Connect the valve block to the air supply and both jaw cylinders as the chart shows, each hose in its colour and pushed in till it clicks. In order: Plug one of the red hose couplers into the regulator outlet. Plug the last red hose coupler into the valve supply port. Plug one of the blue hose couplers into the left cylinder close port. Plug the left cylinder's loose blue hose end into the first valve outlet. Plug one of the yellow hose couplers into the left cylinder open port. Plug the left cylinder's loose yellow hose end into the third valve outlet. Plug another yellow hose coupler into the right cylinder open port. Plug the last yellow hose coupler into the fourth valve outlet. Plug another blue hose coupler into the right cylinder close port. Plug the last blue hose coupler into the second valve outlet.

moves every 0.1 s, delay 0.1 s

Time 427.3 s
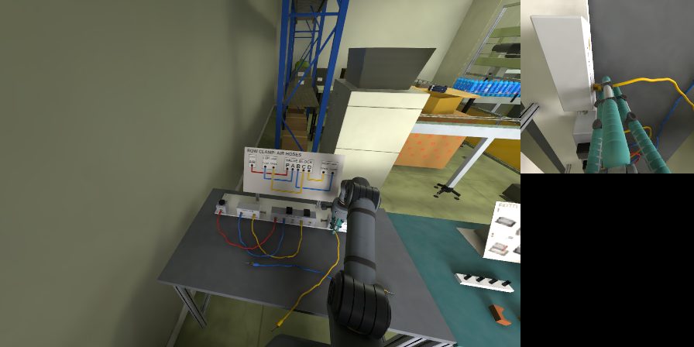C535 R602702400500600499554499416018e582599353

hold
hold
hold
hold
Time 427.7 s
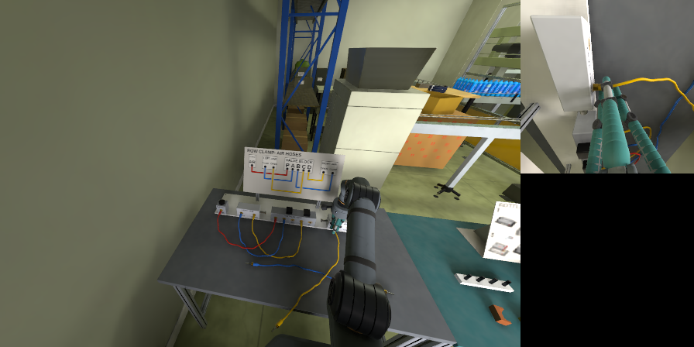C535 R602702400500600499554499416018e582599353

hold
hold
hold
R500499499
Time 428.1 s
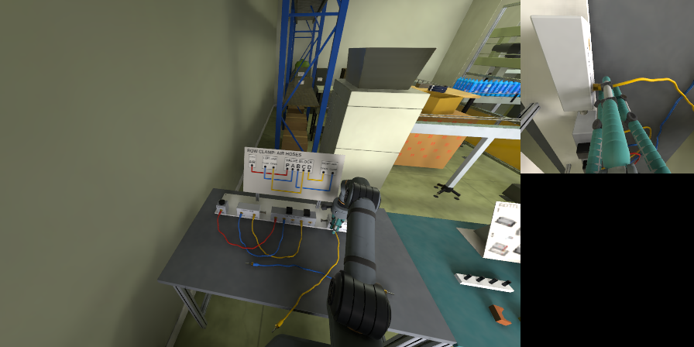C535 R602702400500600499554499416018e582599353

hold
hold
hold
R500499499500500500515
R500499499500500500512
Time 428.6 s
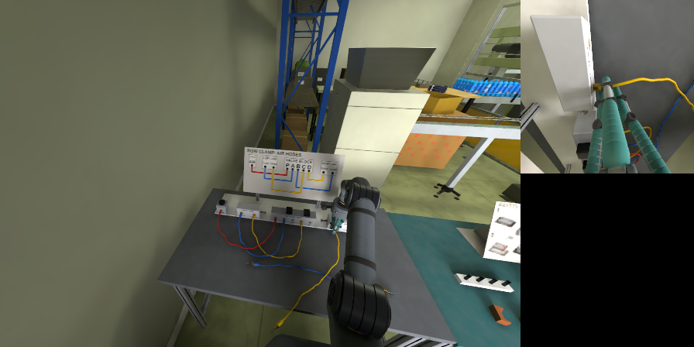C535 R602702400500600499554499416018e582599353

hold
R501500499
R501500499
R500494499
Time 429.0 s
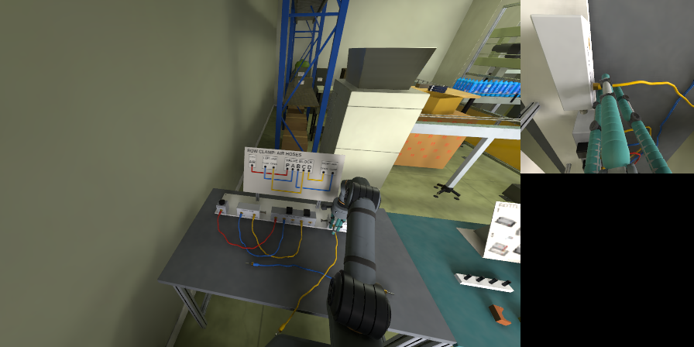C535 R602702400500600500554500416030e582599353

R499486498499500500515
R496472494500498500500
R491461488500495500500
R481468475500486500500
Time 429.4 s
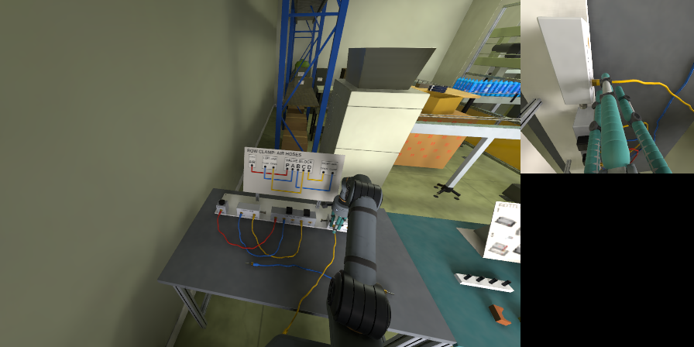C535 R601695399500600500555500416035e581593351

R471484463499476500500
R464495457499469500500
R461500455499466501500
R461502454498465501500
